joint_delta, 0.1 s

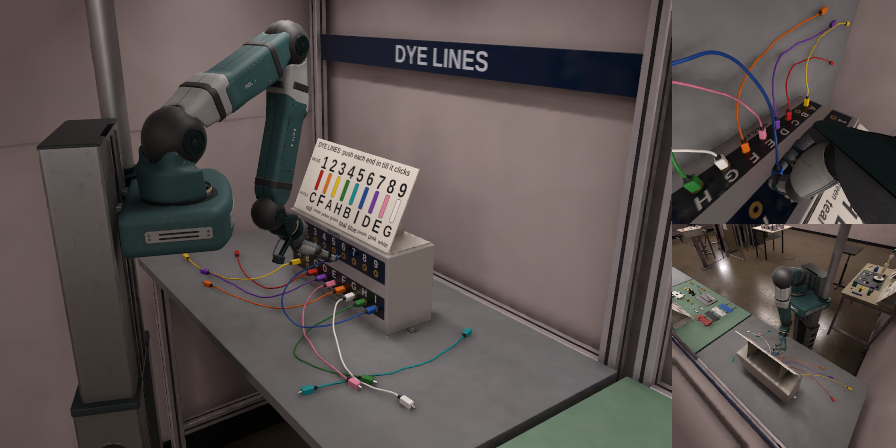R joints -41 59 140 -70 -90, 388 243 149, 87 -4 -49, -17 91 -37, 1, tips 16 36 124, 16 59 125, 6 45 62. Torso joints 878. Base. Camera 118 -1139 737, 19 92 -34, 98 -21 -1

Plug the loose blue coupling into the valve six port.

R496502507490502499t501512496i502489496m500500499 B500500500
